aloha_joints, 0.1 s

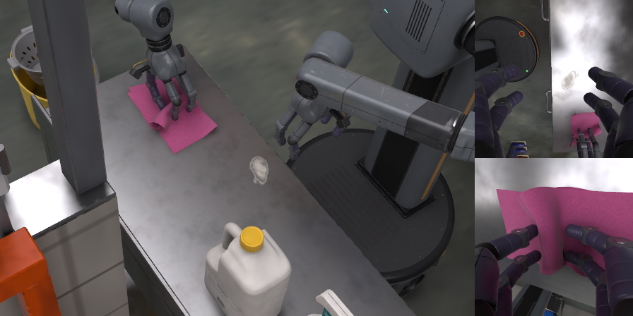R joints 67 68 -81 91 -79 72 -75, 587 -265 865, -2 34 -94, 5 -94 -34, 37, tips 22 -30 176, 22 26 174, -22 25 175, -22 -30 176. L joints 114 49 -107 117 -76 84 62, 454 83 1040, 0 0 -100, 100 -4 0, 99, tips 22 59 176, 22 -59 176, -22 -59 176, -22 59 176. Torso joints 635. Camera 1271 787 2453, -37 -43 -82, -82 58 7
[1.991, 0.856, -1.876, 2.035, -1.318, 1.469, 1.088, 0.66, 0.022, 0.059, 0.176, 0.022, -0.059, 0.176, -0.022, -0.059, 0.176, -0.022, 0.059, 0.176, 1.161, 1.185, -1.407, 1.580, -1.379, 1.252, -1.314, 0.24, 0.022, -0.030, 0.176, 0.022, 0.026, 0.174, -0.022, 0.025, 0.175, -0.022, -0.030, 0.176, 0.635]

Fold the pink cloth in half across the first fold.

[1.991, 0.852, -1.876, 2.030, -1.317, 1.470, 1.086, 0.66, 0.022, 0.059, 0.176, 0.022, -0.059, 0.176, -0.022, -0.059, 0.176, -0.022, 0.059, 0.176, 1.151, 1.186, -1.410, 1.558, -1.370, 1.261, -1.352, 0.34, 0.022, -0.030, 0.176, 0.022, 0.041, 0.178, -0.022, 0.039, 0.178, -0.022, -0.031, 0.176, 0.635]
